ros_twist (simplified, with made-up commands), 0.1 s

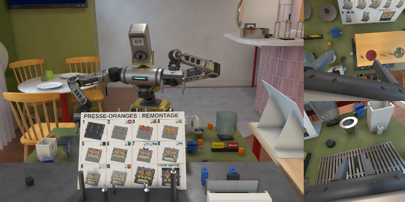R 527 -235 58, 77 22 -60, 28 -96 1, 36. L 375 300 310, 29 0 -96, 0 -100 0, 110. Base. Camera 1851 689 762, -90 -31 -31, -32 95 -2

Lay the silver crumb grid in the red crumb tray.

right_twist: {linear: {x: 0.014, y: 0.002, z: -0.079}, angular: {x: 0.00, y: 0.00, z: 0.09}}
right_gripper: {position: 0.036}
left_twist: {linear: {x: 0.000, y: 0.000, z: 0.000}, angular: {x: 0.00, y: 0.00, z: 0.00}}
left_gripper: {position: 0.110}
cmd_vel: {linear: {x: 0.000, y: 0.000}, angular: {z: 0.00}}
